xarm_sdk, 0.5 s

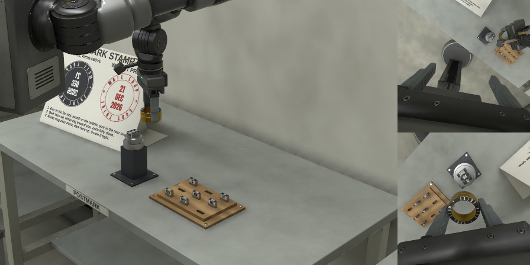R 426 -251 198, 0 0 -100, 74 67 0, 59. L 313 -50 510, 0 0 -100, 0 -100 0, 110. Camera -1116 -1026 890, 85 35 -40, 38 -92 1
right.set_servo_cartesian([426.3, -251.0, 198.2, 179.9, 0.3, 132.4])
right.set_gripper_position(455)
left.set_servo_cartesian([312.7, -50.1, 509.6, -179.9, 0.1, 0.1])
left.set_gripper_position(850)

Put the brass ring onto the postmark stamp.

right.set_servo_cartesian([404.1, -205.5, 191.0, 180.2, -0.2, 150.5])
right.set_gripper_position(429)
left.set_servo_cartesian([312.6, -49.9, 509.6, -180.0, 0.1, 0.1])
